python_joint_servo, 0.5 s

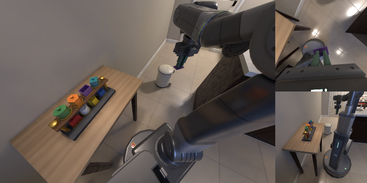R joints -56 10 84 0 86 -11, 326 280 1026, 0 0 -100, 92 -39 0, 12. Torso joints 315. Base. Head 54 52. Camera -126 62 1349, 35 50 -79, 81 -58 0
arm.servo_j([-0.981, 0.174, 1.473, -0.002, 1.496, -0.188])
arm.gripper.move(0.012)
torso.move(0.315)
base.move(0.000, 0.000, 0.000)
head.move(0.950, 0.915)

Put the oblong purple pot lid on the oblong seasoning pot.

arm.gripper.move(0.000)
base.move(0.000, 0.000, 0.303)
